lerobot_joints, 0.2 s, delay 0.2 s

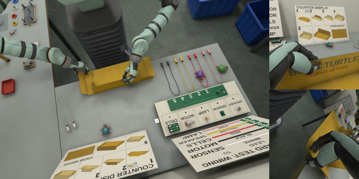R joints 88 57 -131 121 3 -21 59, 339 -169 31, 25 -13 -96, 2 99 -13, 25, tips 12 20 105, 18 58 105, 4 58 106. L joints 28 41 -50 105 18 -35 103, 478 60 84, 16 -72 -67, -99 -8 -14, 0, tips 15 -35 103, 18 -42 105, 4 -42 105. Torso joints 304. Base. Camera 816 71 853, -33 4 -94, 27 96 -6
{"right_j1.pos": 88.1, "right_j2.pos": 56.7, "right_j3.pos": -131.3, "right_j4.pos": 121.4, "right_j5.pos": 3.3, "right_j6.pos": -20.7, "right_j7.pos": 59.5, "right_grip.pos": 31, "right_thumb_x.pos": 12.0, "right_thumb_y.pos": 20.2, "right_thumb_z.pos": 105.0, "right_index_x.pos": 17.6, "right_index_y.pos": 57.9, "right_index_z.pos": 105.4, "right_middle_x.pos": 3.9, "right_middle_y.pos": 57.6, "right_middle_z.pos": 105.5, "left_j1.pos": 27.9, "left_j2.pos": 41.5, "left_j3.pos": -50.3, "left_j4.pos": 105.4, "left_j5.pos": 18.4, "left_j6.pos": -34.8, "left_j7.pos": 103.5, "left_grip.pos": 0, "left_thumb_x.pos": 14.8, "left_thumb_y.pos": -34.5, "left_thumb_z.pos": 103.0, "left_index_x.pos": 18.3, "left_index_y.pos": -42.0, "left_index_z.pos": 105.5, "left_middle_x.pos": 4.1, "left_middle_y.pos": -42.2, "left_middle_z.pos": 104.7, "t1.pos": 304.3, "forward.pos": 0.0, "left.pos": 0.0, "turn_left.pos": 0.0}

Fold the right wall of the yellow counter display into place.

{"right_j1.pos": 101.0, "right_j2.pos": 36.3, "right_j3.pos": -140.7, "right_j4.pos": 120.5, "right_j5.pos": 29.5, "right_j6.pos": -33.1, "right_j7.pos": 59.7, "right_grip.pos": 26, "right_thumb_x.pos": 14.0, "right_thumb_y.pos": 24.1, "right_thumb_z.pos": 104.5, "right_index_x.pos": 17.6, "right_index_y.pos": 57.9, "right_index_z.pos": 105.4, "right_middle_x.pos": 3.9, "right_middle_y.pos": 57.6, "right_middle_z.pos": 105.5, "left_j1.pos": 27.6, "left_j2.pos": 40.6, "left_j3.pos": -50.8, "left_j4.pos": 104.0, "left_j5.pos": 17.7, "left_j6.pos": -34.3, "left_j7.pos": 103.1, "left_grip.pos": 0, "left_thumb_x.pos": 19.1, "left_thumb_y.pos": -69.7, "left_thumb_z.pos": 79.4, "left_index_x.pos": 13.7, "left_index_y.pos": -13.3, "left_index_z.pos": 87.2, "left_middle_x.pos": 4.5, "left_middle_y.pos": -29.9, "left_middle_z.pos": 96.8, "t1.pos": 305.1, "forward.pos": -0.2, "left.pos": 0.0, "turn_left.pos": 0.0}
